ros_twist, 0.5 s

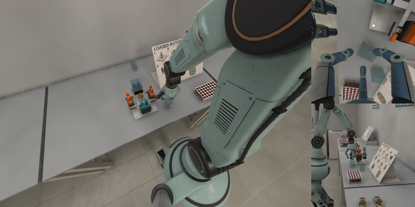R 308 -35 107, -1 0 -100, 95 -32 -1, 55, tips 0 -35 147, 31 18 147, -31 18 147. Base. Camera 32 182 665, 45 -21 -87, -42 -91 0

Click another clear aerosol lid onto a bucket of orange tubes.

twist: {linear: {x: 0.002, y: -0.001, z: -0.047}, angular: {x: 0.01, y: -0.02, z: -0.02}}
gripper: {position: 0.055}
thumb: {thumb_x: 0.000, thumb_y: 0.000, thumb_z: 0.000}
index: {index_x: 0.000, index_y: 0.000, index_z: 0.000}
middle: {middle_x: 0.000, middle_y: 0.000, middle_z: 0.000}
cmd_vel: {linear: {x: 0.000, y: 0.000}, angular: {z: 0.000}}
